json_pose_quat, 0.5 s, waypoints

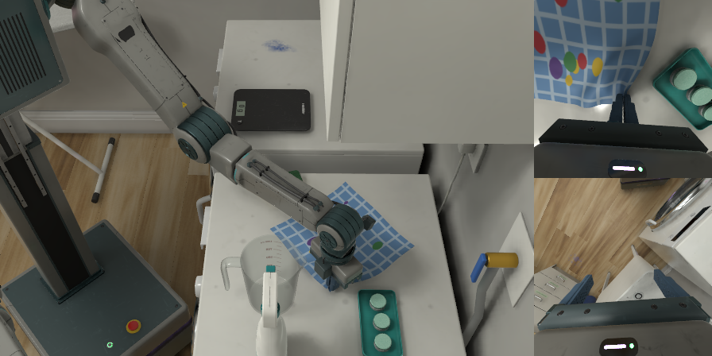R 725 -240 179, 0 0 -100, 0 100 0, 110. L 735 336 18, -1 1 -100, 99 -13 -1, 2. Camera 1110 -179 1102, -48 43 -76, 69 73 -2
{"right": {"position": [0.725, -0.240, 0.179], "rotation": [0.001, 0.000, -1.000, 0.001], "gripper": 0.110}, "left": {"position": [0.735, 0.336, 0.018], "rotation": [0.004, -0.750, -0.661, 0.000], "gripper": 0.002}}

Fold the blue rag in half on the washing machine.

{"right": {"position": [0.724, -0.240, 0.179], "rotation": [0.000, 0.000, -1.000, 0.001]}, "left": {"position": [0.680, 0.342, 0.089], "rotation": [-0.038, -0.763, -0.643, -0.048], "gripper": 0.004}}
